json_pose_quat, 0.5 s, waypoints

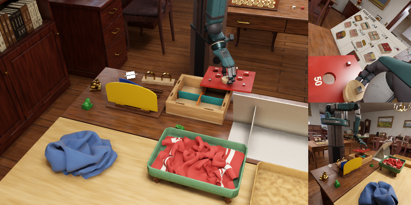R 31 477 139, -5 11 -99, 5 99 11, 44, tips 14 14 124, 21 73 126, 4 74 126. Base. Camera 678 1538 972, -21 -76 -62, -95 30 -5
{"arm": {"position": [0.031, 0.477, 0.139], "rotation": [0.028, -0.021, -0.998, -0.055], "gripper": 0.044, "thumb": [0.014, 0.014, 0.124], "index": [0.021, 0.073, 0.126], "middle": [0.004, 0.074, 0.126]}, "base": [0.000, 0.000, 0.000]}

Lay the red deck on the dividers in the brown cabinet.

{"arm": {"position": [0.031, 0.477, 0.140], "rotation": [0.029, -0.021, -0.998, -0.054], "gripper": 0.029, "thumb": [0.017, 0.038, 0.119], "index": [0.020, 0.059, 0.122], "middle": [0.004, 0.065, 0.123]}, "base": [0.111, 0.000, 0.002]}
